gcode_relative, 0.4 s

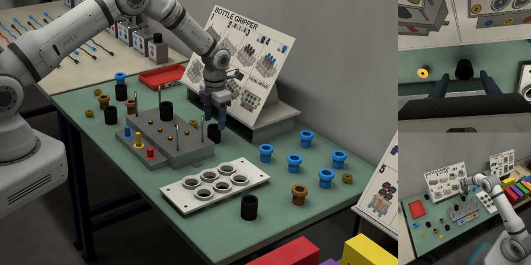R 680 -199 894, 0 0 -100, -33 -94 0, 66. Base. Camera -579 -1070 1731, 70 52 -50, 60 -80 1

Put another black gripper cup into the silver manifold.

G91 G1 X1.3 Y0.4 Z-25.8 A0.0 B0.0 C0.0 S55.7
